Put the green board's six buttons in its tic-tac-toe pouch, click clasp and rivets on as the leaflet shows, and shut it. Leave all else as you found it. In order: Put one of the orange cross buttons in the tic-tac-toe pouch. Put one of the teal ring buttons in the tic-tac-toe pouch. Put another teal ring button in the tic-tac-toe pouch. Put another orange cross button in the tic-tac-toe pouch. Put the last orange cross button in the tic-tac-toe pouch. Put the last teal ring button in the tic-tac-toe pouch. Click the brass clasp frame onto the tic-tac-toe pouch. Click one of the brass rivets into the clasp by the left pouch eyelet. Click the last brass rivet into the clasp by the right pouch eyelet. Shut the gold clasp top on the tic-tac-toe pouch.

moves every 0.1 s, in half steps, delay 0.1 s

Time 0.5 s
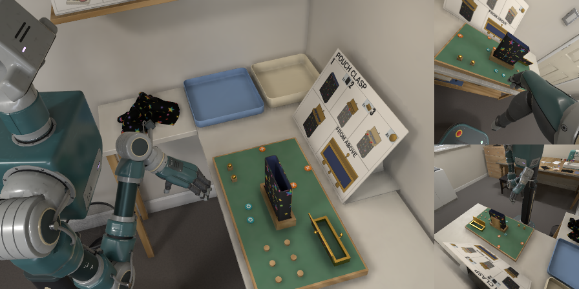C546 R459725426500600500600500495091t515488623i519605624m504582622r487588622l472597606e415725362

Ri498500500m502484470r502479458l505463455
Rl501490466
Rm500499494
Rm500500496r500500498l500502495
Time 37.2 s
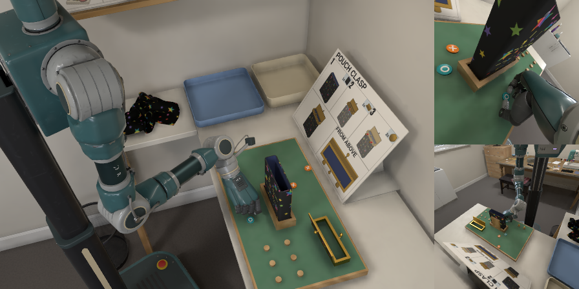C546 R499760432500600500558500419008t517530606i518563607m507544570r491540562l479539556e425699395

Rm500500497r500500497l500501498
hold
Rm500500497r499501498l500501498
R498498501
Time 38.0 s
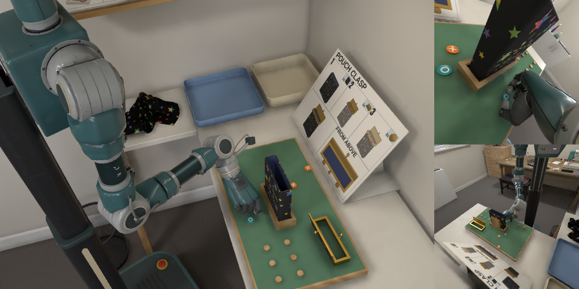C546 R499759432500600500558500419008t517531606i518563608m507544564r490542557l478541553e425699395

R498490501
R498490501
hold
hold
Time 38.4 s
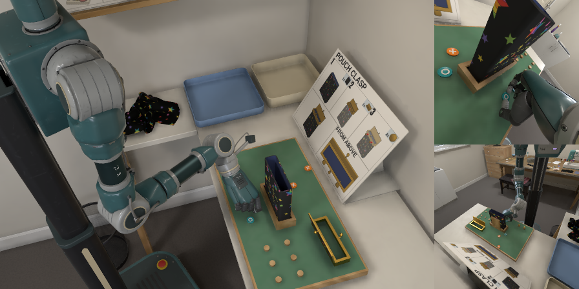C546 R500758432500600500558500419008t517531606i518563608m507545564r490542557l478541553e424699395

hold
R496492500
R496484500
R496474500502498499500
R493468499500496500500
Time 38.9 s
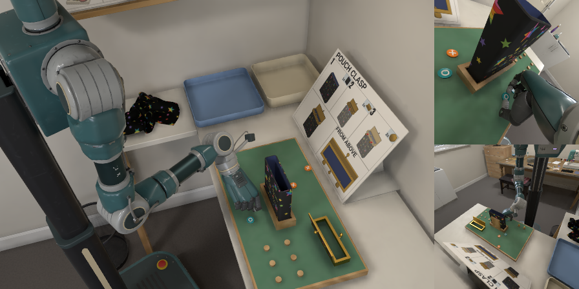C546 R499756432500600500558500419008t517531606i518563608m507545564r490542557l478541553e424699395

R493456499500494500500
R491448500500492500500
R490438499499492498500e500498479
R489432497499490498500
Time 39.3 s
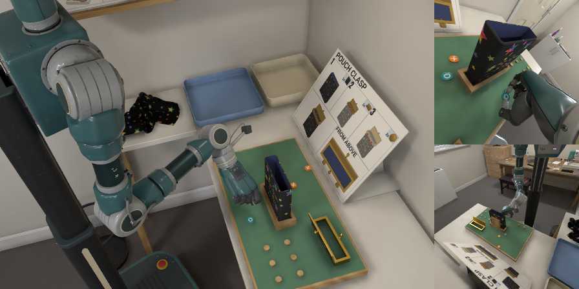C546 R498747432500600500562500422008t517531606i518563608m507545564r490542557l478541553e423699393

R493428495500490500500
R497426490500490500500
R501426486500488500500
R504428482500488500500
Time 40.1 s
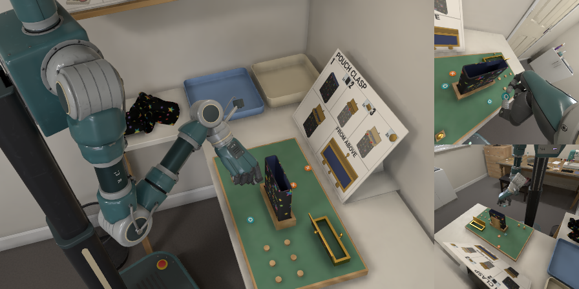C546 R499718427500600500573500432008t517531606i518563608m507545564r490542557l478541553e427698386

R558476497
R567488501t501502499
R570496502e559496510
R564500503e552494507
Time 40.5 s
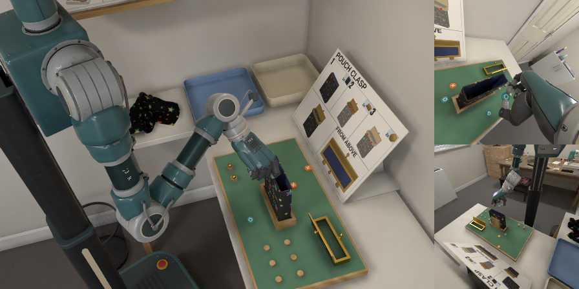C546 R511713426500600500574500433008t518531606i518563608m507545564r490542557l478541553e437698388

R551504501e534496508
R535512501e510500517
R514520501e490504519
R504522503e481506515
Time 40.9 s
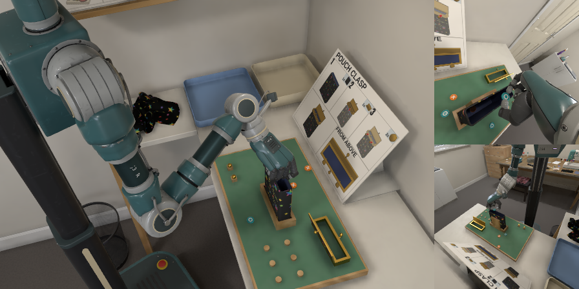C546 R521715426500600500574500433008t518530607i518562608m507545564r490542557l478541553e444698391

R498518501499498498500e485504506
R497512499
hold
hold
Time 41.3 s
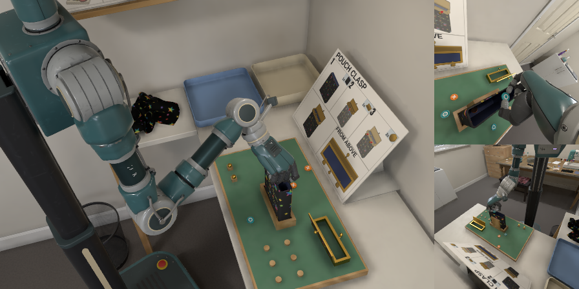C546 R522719426500600500575500434008t518530607i518562608m507545564r490542557l478541553e442698393

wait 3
Rt500501499i500498499
Rt499500500i500499500
Rt500499500i500501500
Rt500498500i500502500
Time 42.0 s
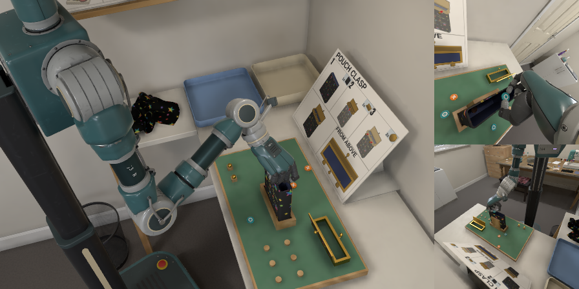C546 R522719426500600500575500434008t518530607i518563608m507545564r490542557l478541553e441698392

Rt500497500i500503500
Rt499495500i499506500m500499503r500500502l500500502
Rt499495500i499506500m500499506l500499504
Rm500499507r500498506
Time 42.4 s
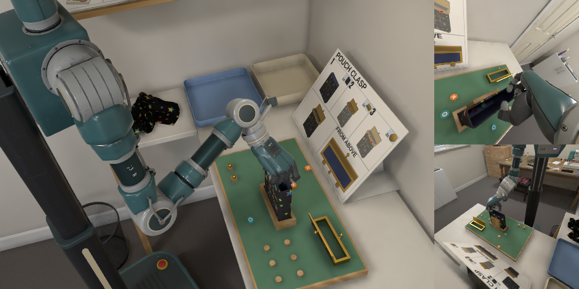C546 R522719426500600500575500434015t518526607i518568608m507544566r490542558l478541554e441698392

Rm500500506l500500503
Rm500500504r500500503l500500502
Rr500500502
Rr500500502l501500501
Rm500500501l501500501
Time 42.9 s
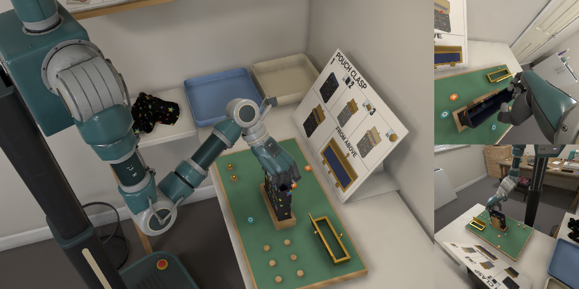C546 R522719426500600500575500434018t517523607i517570608m507543573r490541564l478540558e441698392

Rr500500502
Rl500499501
R498498501
R498492501
R496484500
R487482498
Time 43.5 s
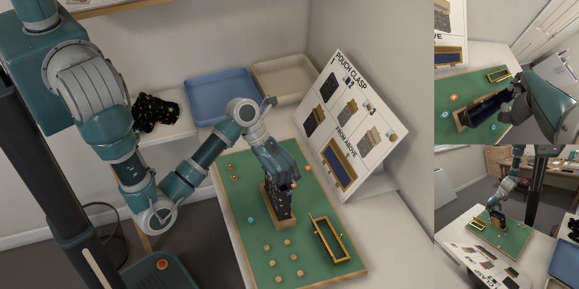C546 R522718426500600500575500434018t517523607i517570608m507543574r490541566l478539559e442698393

R475484496
R460488490
R446490487500498500500
R433494483
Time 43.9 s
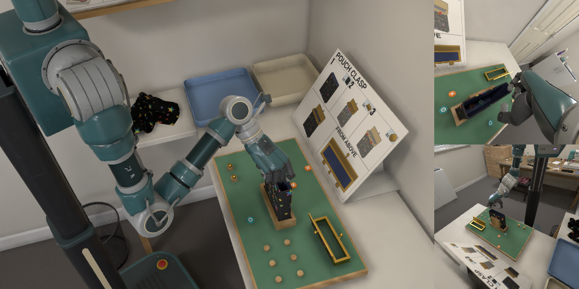C546 R517715424501600500575499434018t517523607i517570608m507543574r490541566l478539559e439699391

R423496481500496500500
R424504479
R431516479500498500500
R455542486
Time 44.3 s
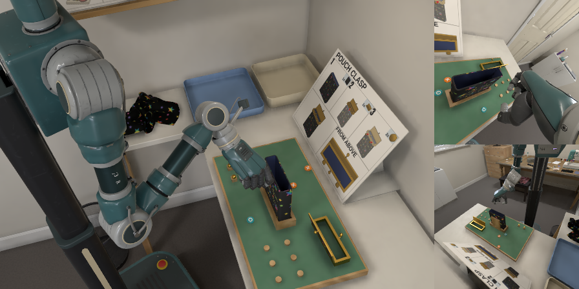C546 R502715420501600500577499436018t517523607i517570608m507543574r490541566l478539559e427698385

R481566495500498500500
R498584501
R504590503
R504590503
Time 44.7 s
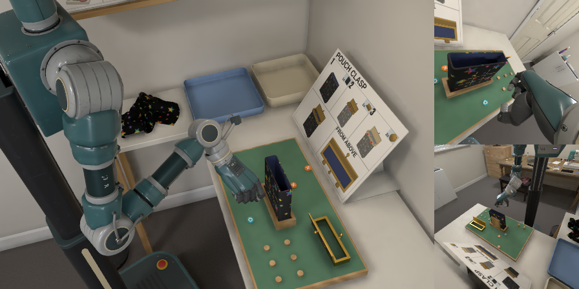C546 R498729419500600500577500436018t517523607i517570608m507543574r490541566l478539559e418696380

R504586503500500500500
R506580503
R506574503
R506564503
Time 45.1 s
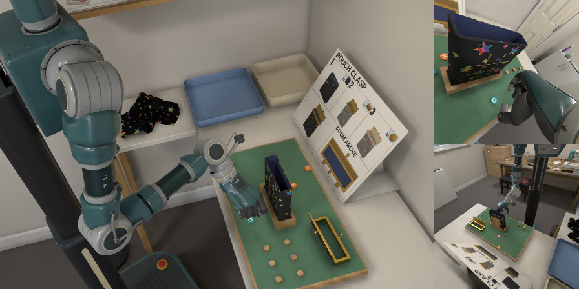C546 R500746419500600500577500436018t517523607i517570608m507543574r490541566l478539559e417696380

R504554503
R501540502
R498530501
R498518501
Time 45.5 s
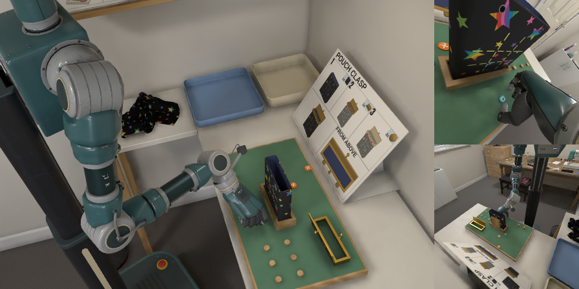C546 R501757420500600500577500436018t517523607i517570608m507543574r490541566l478539559e418697381

R498510501
hold
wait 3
R494502501
R492504502
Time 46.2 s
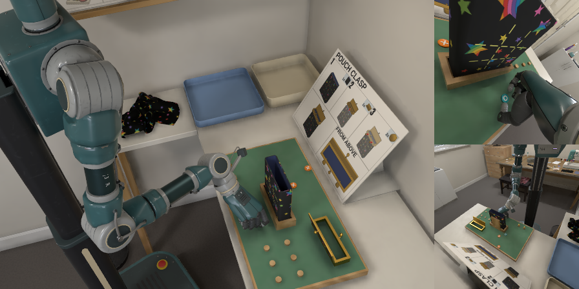C546 R501759420500600500577500436018t517523607i517570608m507543574r490541566l478539559e418697382

R494506501
R497506502
hold
R498502501
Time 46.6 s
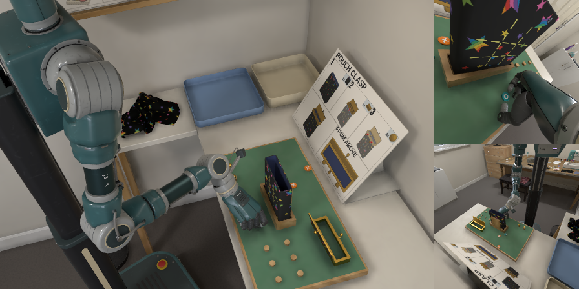C546 R500760420500600500577500436018t517523607i517570608m507543574r490541566l478539559e418697382

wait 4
R498502501
Ri499501500
hold
hold
Rt500505500i500496501
hold
Ri500495501
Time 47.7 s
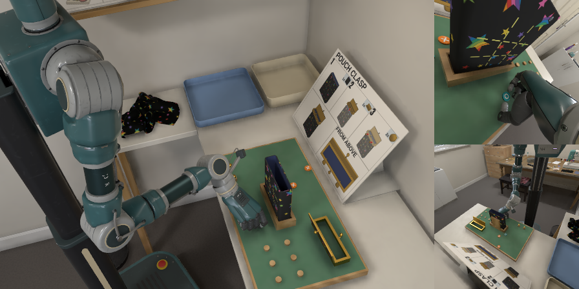C546 R500760420500600500577500436015t517526607i517569607m507543574r490541566l478539559e418697382

Ri500495500
Rt500501500i500495500
Rt500502500i500495500
Rt500503500i500498500
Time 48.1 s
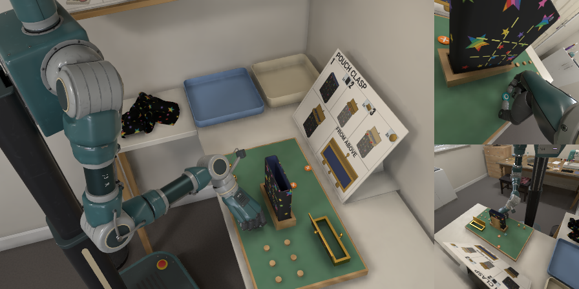C546 R500760420500600500577500436009t517529606i518563607m507543574r490541566l478539559e418697382

Rt500500499m500500499r500500499
Rt501502498i501497498m500500497r500500497l501501498
hold
Rt501503499i501496499m500500497r500500497l501500497
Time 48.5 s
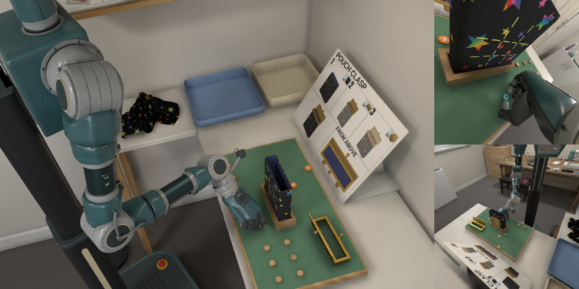C546 R500760420500600500577500436008t518530606i518562607m507543572r490541564l479540558e418697382

Rm500500497r500500497l500500498
Rt500502499i500496499m500500497r500500497l500500498
Rm500500497r500500497l500500498
hold
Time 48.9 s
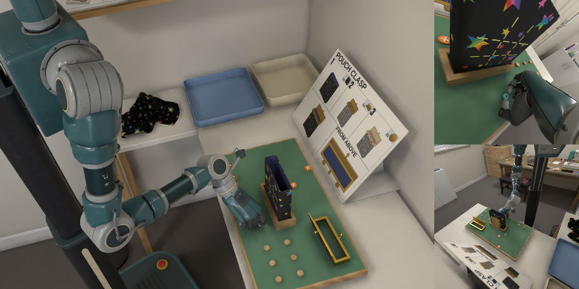C546 R500760420500600500577500436007t518530606i518562607m507543569r490540561l479540555e418697382

Rm500500497r500501498l500501498
R498500501
R498498501
Rm500501499r499501499l500501499
R498496501
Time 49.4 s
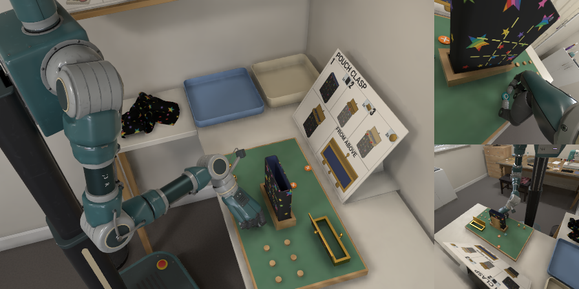C546 R500760420500600500577500436007t518531606i518562608m507543565r490541559l479541553e418697382

R497494502
R497492502
R497490502
R498490501
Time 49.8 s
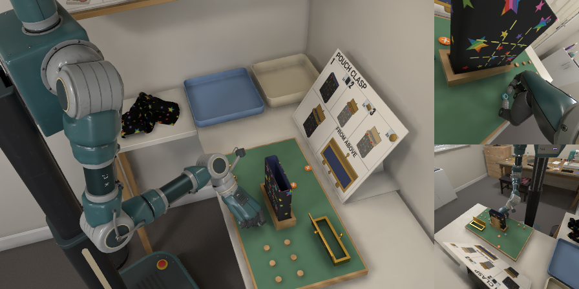C546 R500759420500600500577500436008t518531606i518562608m507544565r490542558l478542552e418697382

hold
hold
hold
R498494501
R498486501
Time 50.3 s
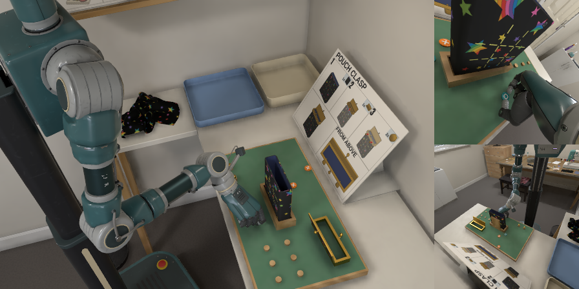C546 R500758420500600500577500436008t518531606i518562608m507544565r490542558l478542552e417697382

R498474501500502500500
R496466500
R494456501500502500500
R491450500500502500500
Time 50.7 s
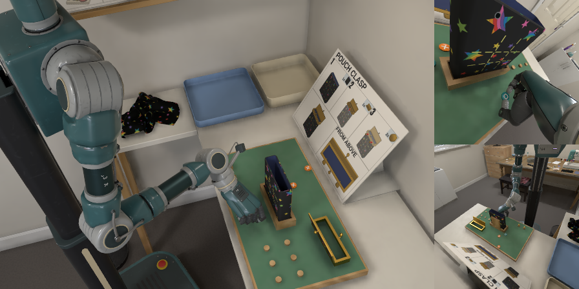C546 R500753420500600500577500436008t518531606i518562608m507544565r490542558l478542552e417696381

R492438502
R492430502500504500500t499501499i501495498
R496426500e508500498
R498428497
